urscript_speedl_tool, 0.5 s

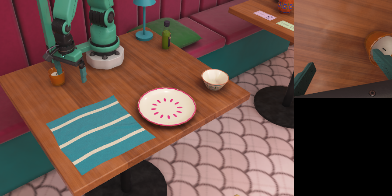R -296 764 1064, 2 100 4, -89 0 46, 110. Camera 1578, 1 64 77, 100 -1 0

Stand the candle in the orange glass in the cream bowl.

speedl(in_tool([0.001, 0.000, 0.020, 0.00, 0.00, 0.00]), a=5)
rq_move(0)
